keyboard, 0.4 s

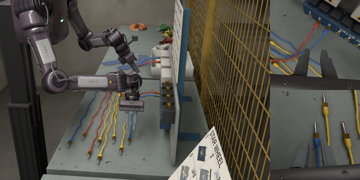R -8 714 1162, -4 84 -54, -100 0 7, 20. L 15 558 1477, 49 84 24, 43 0 -90, 20. Base. Camera 771, 1 42 91, 100 -2 0

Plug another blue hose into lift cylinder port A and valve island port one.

R> a3 f40 s10 L> x1
